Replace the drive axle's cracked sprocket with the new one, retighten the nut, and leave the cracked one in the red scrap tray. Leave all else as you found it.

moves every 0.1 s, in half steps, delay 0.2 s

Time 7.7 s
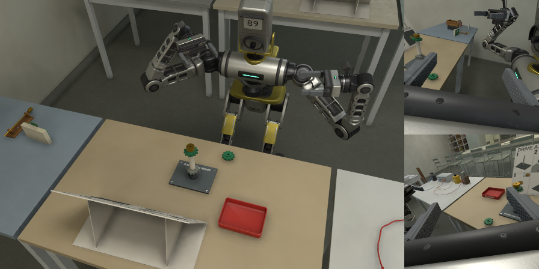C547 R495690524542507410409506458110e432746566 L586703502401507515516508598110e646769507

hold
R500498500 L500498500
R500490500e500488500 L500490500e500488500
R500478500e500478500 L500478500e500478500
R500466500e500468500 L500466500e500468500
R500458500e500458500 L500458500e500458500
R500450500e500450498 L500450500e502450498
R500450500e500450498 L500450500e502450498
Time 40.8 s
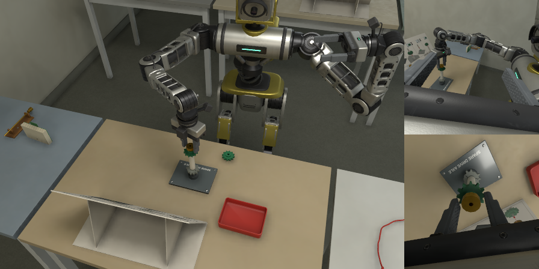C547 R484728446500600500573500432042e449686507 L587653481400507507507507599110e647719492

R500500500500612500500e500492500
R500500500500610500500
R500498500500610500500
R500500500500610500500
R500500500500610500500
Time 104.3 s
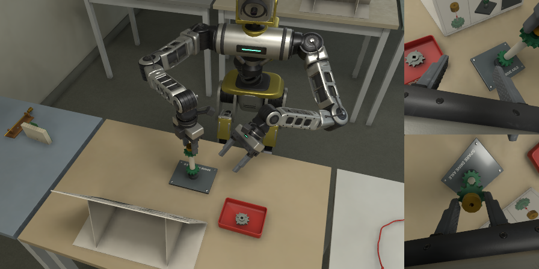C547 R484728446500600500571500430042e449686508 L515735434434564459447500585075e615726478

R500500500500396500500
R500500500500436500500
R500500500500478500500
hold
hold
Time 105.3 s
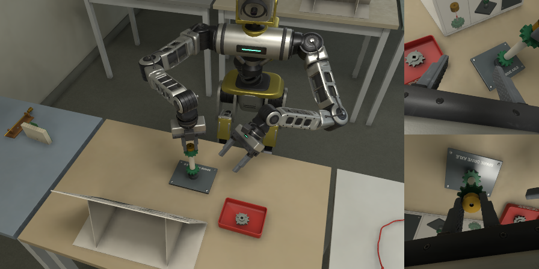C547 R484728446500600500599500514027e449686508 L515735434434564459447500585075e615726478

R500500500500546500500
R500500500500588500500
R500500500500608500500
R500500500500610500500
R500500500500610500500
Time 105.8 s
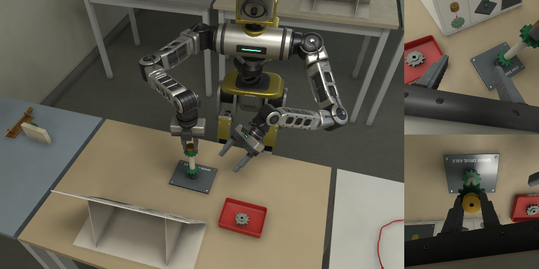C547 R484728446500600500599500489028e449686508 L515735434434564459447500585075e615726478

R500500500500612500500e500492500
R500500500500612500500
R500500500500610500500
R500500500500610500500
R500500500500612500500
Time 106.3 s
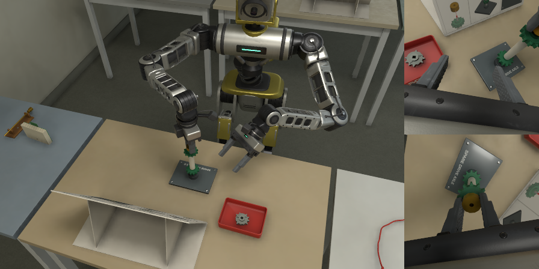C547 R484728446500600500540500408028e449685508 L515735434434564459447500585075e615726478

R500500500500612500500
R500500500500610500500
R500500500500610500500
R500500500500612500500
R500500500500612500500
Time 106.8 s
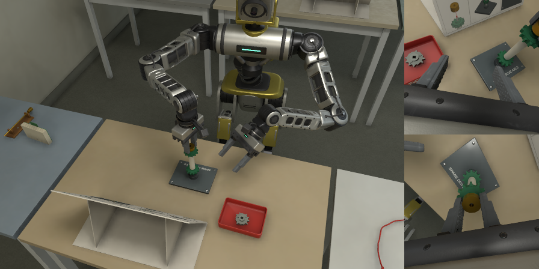C547 R484728446500600500432500427028e449685508 L515735434434564459447500585075e615726478

R500500500500610500500
R500500500500610500500
R500500500500612500500
R500500500500612500500
R500500500500610500500
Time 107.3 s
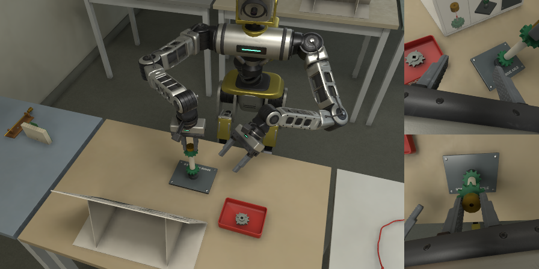C547 R484729446500600500403500523028e449685508 L515735434434564459447500585075e615726478

R500500500500610500500
R500500500500612500500
R500500500500612500500
R500500500500610500500
R500500500500610500500
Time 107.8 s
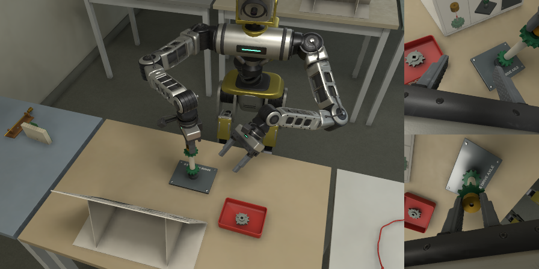C547 R484729446500600500463500593028e449685508 L515735434434564459447500585075e615726478

R500500500500604500500
R500500500500566500500
hold
hold
hold
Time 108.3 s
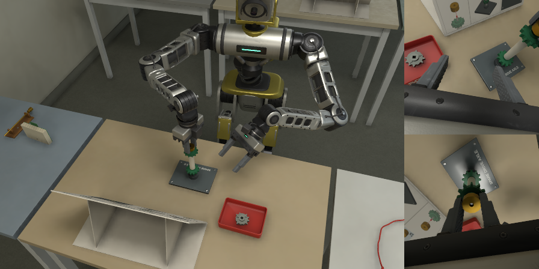C547 R484729446500600500559500580028e449685508 L515735434434564459447500585075e615726478

R500500500500500500514
hold
hold
hold
R500500500500474500500
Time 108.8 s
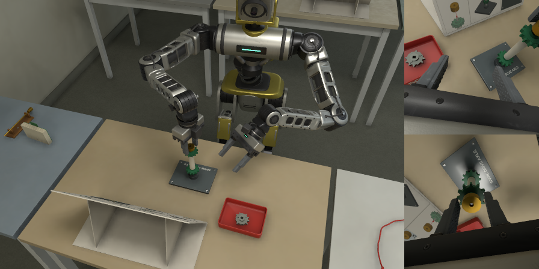C547 R484729446500600500561500580042e449685508 L515735434434564459447500585075e615726478

R500500500500430500500
R500500500500400500500
R500500500500390500500
R500500500500388500500
R500500500500390500500
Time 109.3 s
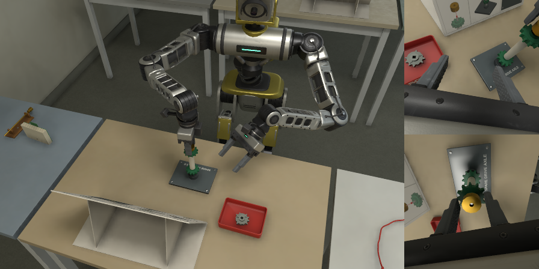C547 R484729446500600500509500600042e449685508 L515735434434564459447500585075e615726478

R500500500500390500500
R500500500500388500500
R500500500500388500500
R500500500500390500500
R500500500500390500500
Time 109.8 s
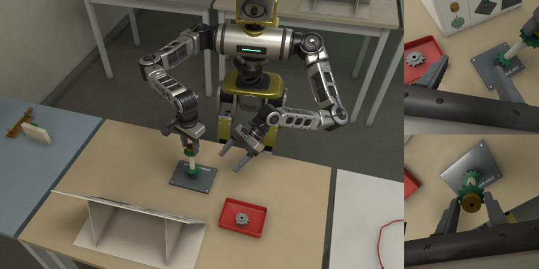C547 R484729446500600500417500556042e449686508 L515735434434564459447500585075e615726478

R500498500500390500500
R500498500500390500500
R500500500500388500500
R500500500500388500500
R500500500500390500500
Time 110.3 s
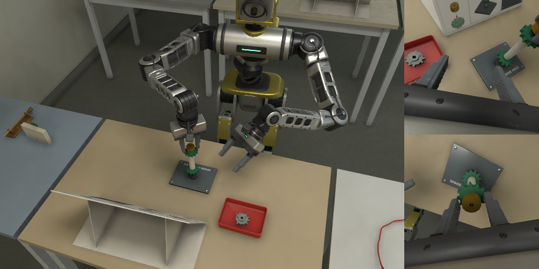C547 R484728446500600500406500466042e449686508 L515735434434564459447500585075e615726478

R500500500500390500500
R500500500500390500500
R500500498500390500500
R500500500500388500500
R500500500500388500500
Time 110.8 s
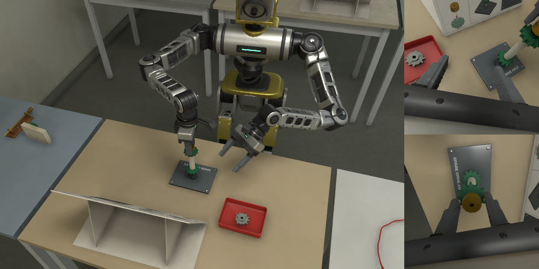C547 R484728446500600500494500400042e449686508 L515735434434564459447500585075e615726478

R500500500500390500500
R500500500500390500500
R500500500500390500500
R500500500500390500500
R500500500500388500500
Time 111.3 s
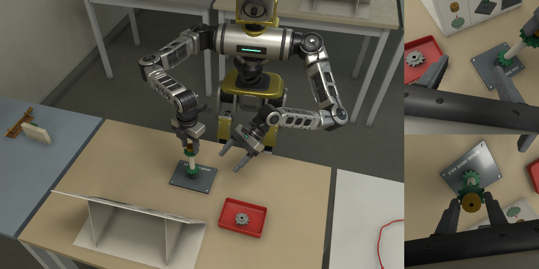C547 R484728446500600500584499446042e449686508 L515735434434564459447500585075e615726478

R500500500500414502500
R500500500500460502500
R500500500500490500500
hold
hold
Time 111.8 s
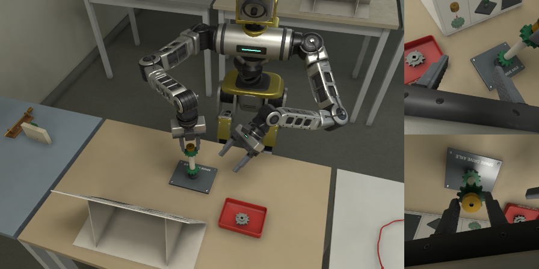C547 R484728446500600500599500514042e449686508 L515735434434564459447500585075e615726478

R500500500500500500481
hold
hold
hold
R500500500500526500500
R500500500500570500500e500492500
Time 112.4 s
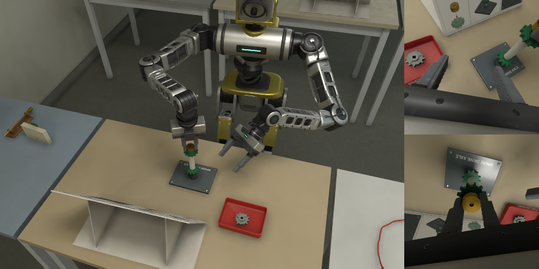C547 R484728446500600500599500514028e449686508 L515735434434564459447500585075e615726478

R500500500500600500500
R500500500500610500500
R500500500500612500500
R500500500500610500500
R500500500500610500500
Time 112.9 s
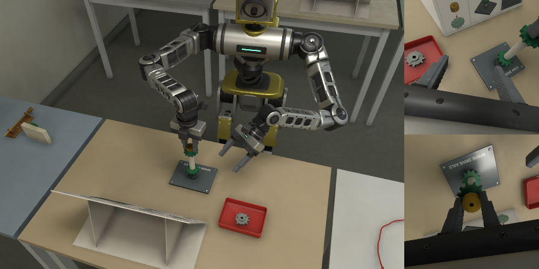C547 R484729446500600500591500459028e449685508 L515735434434564459447500585075e615726478

R500500500500612498500
R500500500500612498500
R500500500500610500500
R500500500500610500500
R500500500500610500500
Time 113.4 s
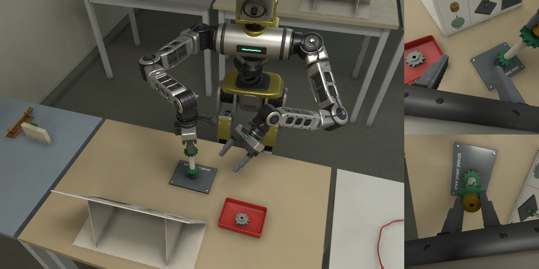C547 R484729446500600500499500400028e449685508 L515735434434564459447500585075e615726479

R500500500500612500500
R500500500500612500500
R500500500500610500500
R500500500500610500500
R500500500500612500500
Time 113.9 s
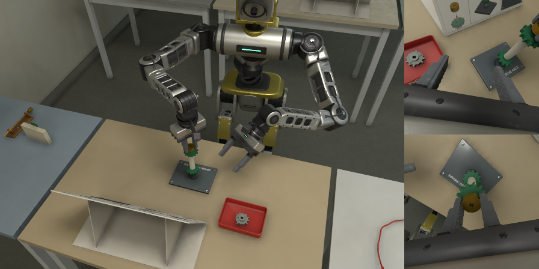C547 R484729446500600500412500452028e449685508 L515735434434564459447500585075e615726478

R500500500500612500500
R500500500500610500500
R500500500500610500500
R500500500500610500500e500494500
R500500500500610500500
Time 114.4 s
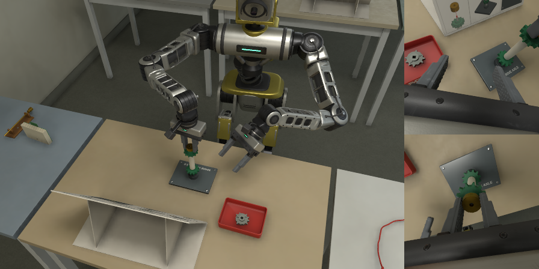C547 R484729446500600500415500553028e449686508 L515735434434564459447500585075e615726478

R500500500500612500500
R500500500500612500500
R500500500500610500500
R500500500500610500500
R500500500500586500500
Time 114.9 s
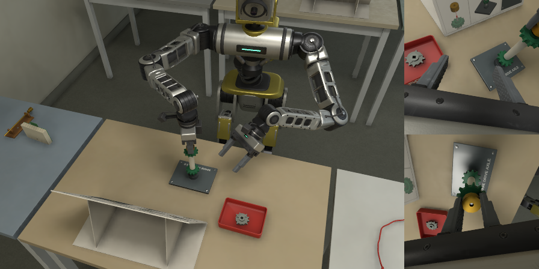C547 R484729446500600500504500600028e449685508 L515735434434564459447500585075e615726479

R500500500500542500500
hold
hold
R500500500500500500514
hold
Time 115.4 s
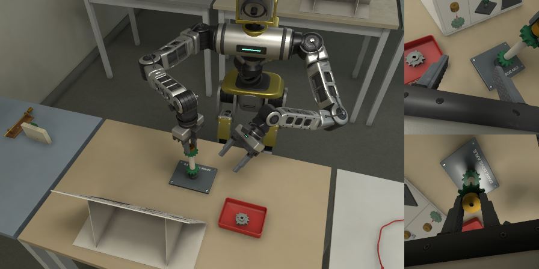C547 R484729446500600500560500580028e449685508 L515735434434564459447500585075e615726479

hold
hold
R500500500500492500500
R500500500500452500500
R500500500500410500500
